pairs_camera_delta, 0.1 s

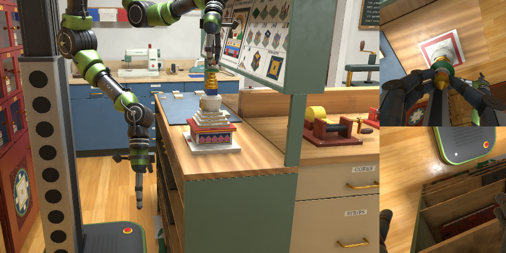R -148 198 1069, 4 87 49, 2 -49 87, 126, tips 0 -88 137, 12 87 138, -12 87 138. L 74 -222 1106, -1 95 30, -27 29 -92, 22, tips 0 20 145, 12 -20 146, -12 -19 146. Base. Camera 1277, 1 -95 -30

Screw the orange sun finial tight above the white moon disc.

R: position x=+0 y=+0 z=+0 rotation rx=-0.1 ry=+0.0 rz=+0.0 thumb thumb_x=+0 thumb_y=+0 thumb_z=+0 index index_x=+0 index_y=+0 index_z=+0 middle middle_x=+0 middle_y=+0 middle_z=+0 | L: position x=+0 y=+0 z=-1 rotation rx=-0.2 ry=-12.3 rz=-4.2 grip=+3 thumb thumb_x=+0 thumb_y=+2 thumb_z=+1 index index_x=+0 index_y=-1 index_z=+1 middle middle_x=+0 middle_y=-1 middle_z=+0 | base forward=+0 left=+0 turn_left=+0.0
